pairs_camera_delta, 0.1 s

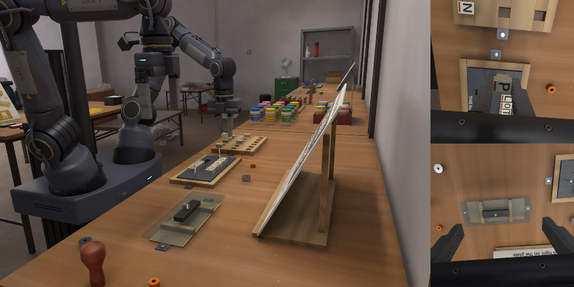R -119 -78 713, 4 96 26, 37 -26 89, 110. L 36 -38 1129, 4 96 27, 92 7 -38, 24. Base. Camera 361, -4 -96 -26

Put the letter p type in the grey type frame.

R: rotation rx=+0.0 ry=+0.0 rz=-0.1 | L: position x=-34 y=+10 z=-33 rotation rx=-0.2 ry=+0.0 rz=+0.2 grip=-11 | base forward=+0 left=+0 turn_left=+0.0
